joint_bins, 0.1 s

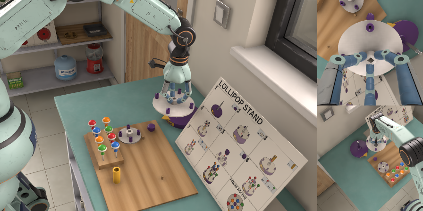R joints 11 41 80 1 55 -27, 578 -109 187, 0 0 -100, 96 27 0, 19, tips 0 -16 144, 16 8 145, -16 9 145. Torso joints 320. Base. Camera 114 -968 911, 34 71 -61, 92 -38 6

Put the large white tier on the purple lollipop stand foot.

124 133 119 128 132 132 28 128 128 128 128 128 128 128 128 128 128 128 128 128
